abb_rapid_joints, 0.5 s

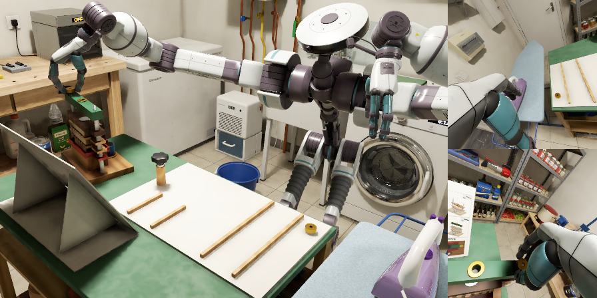R joints 144 77 -80 88 61 -97 53, 709 -700 264, 1 0 -100, 63 -77 0, 24, tips 21 35 153, 34 78 154, 9 82 155. L joints 151 65 -70 136 91 -112 86, 514 252 286, 0 0 -100, -94 -34 0, 119, tips 21 14 152, 30 -130 154, 6 -130 154. Torso joints 282. Camera 1583 394 684, -78 -44 -44, -50 87 3
T_ROB_R: MoveAbsJ [144.3,77.4,-80.2,88.2,60.9,-97.1,52.8], vmax, fine, tool0;
T_ROB_R: g_MoveTo 24.4;
T_ROB_R: Set_thumb [21.1,34.9,152.8];
T_ROB_R: Set_index [34.5,77.8,154.1];
T_ROB_R: Set_middle [8.7,81.7,154.7];
T_ROB_L: MoveAbsJ [151.1,65.0,-69.9,136.3,90.9,-111.7,86.1], vmax, fine, tool0;
T_ROB_L: g_MoveTo 119.0;
T_ROB_L: Set_thumb [21.4,13.6,151.9];
T_ROB_L: Set_index [29.9,-129.6,153.6];
T_ROB_L: Set_middle [5.8,-130.1,154.5];
Set_torso [282.0];

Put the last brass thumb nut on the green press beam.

T_ROB_R: MoveAbsJ [145.9,75.2,-78.1,91.3,62.5,-101.4,53.8], vmax, fine, tool0;
T_ROB_R: g_MoveTo 36.2;
T_ROB_R: Set_thumb [21.0,29.3,153.3];
T_ROB_R: Set_index [33.5,86.6,154.7];
T_ROB_R: Set_middle [8.7,87.0,154.7];
